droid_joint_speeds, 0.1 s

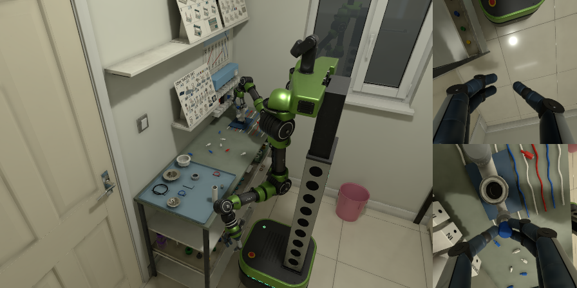R joints 39 36 81 15 -82 159, 590 -592 962, -4 3 -100, -97 26 5, 14, tips 0 -17 145, 12 13 146, -12 14 146. L joints 58 -17 114 -41 -103 -86, 160 478 764, 0 0 -100, -94 35 0, 26, tips 0 22 146, 12 -21 146, -12 -21 146. Torso joints 607. Base. Camera -169 1314 1980, 37 -74 -56, -89 -45 0

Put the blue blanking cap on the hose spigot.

[-0.02, 0.02, 0.04, -0.01, -0.05, 0.03, 1.00, 0.000, 0.000, 0.000, 0.000, 0.000, 0.000, 0.000, 0.000, 0.000, 0.01, 0.00, 0.00, 0.00, 0.01, 0.00, 0.79, 0.000, 0.000, 0.000, 0.000, 0.000, 0.000, 0.000, 0.000, 0.000, 0.001, 0.000, 0.000, 0.00]
